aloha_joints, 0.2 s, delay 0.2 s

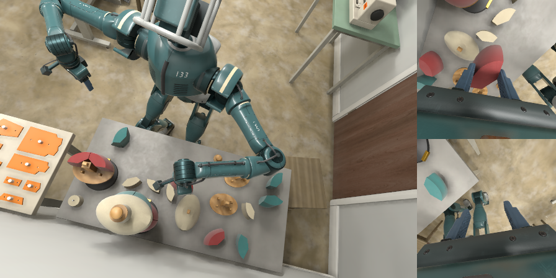R joints 107 85 -87 138 -74 102 -116, 280 -307 995, 0 0 -100, -16 -99 0, 68. L joints 97 58 -84 110 98 -100 1, 423 257 988, 0 -1 -100, -79 -62 0, 46. Torso joints 344. Base. Camera 549 302 1835, -37 -5 -93, -49 86 15
[1.692, 1.008, -1.469, 1.924, 1.707, -1.738, 0.025, 0.41, 1.861, 1.484, -1.514, 2.405, -1.296, 1.780, -2.026, 0.62, 0.344, 0.000, 0.000, 0.000]

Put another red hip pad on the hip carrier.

[1.692, 1.006, -1.469, 1.922, 1.706, -1.739, 0.025, 0.32, 1.861, 1.482, -1.515, 2.404, -1.296, 1.780, -2.025, 0.62, 0.344, 0.001, -0.047, -0.117]
